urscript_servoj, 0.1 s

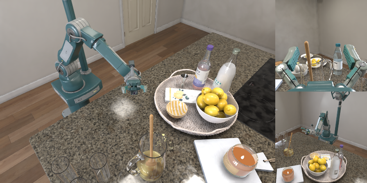R joints -14 29 96 -132 78 -43, 671 8 303, 69 -58 43, -64 -77 1, 70. Base. Camera 1030 -324 776, -52 50 -70, 70 71 -1
servoj([-0.2358, 0.5081, 1.6697, -2.3073, 1.3699, -0.7449])
rq_move(0)
set_base([0.000, 0.000, 0.0000])

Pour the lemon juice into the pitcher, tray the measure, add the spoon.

halt
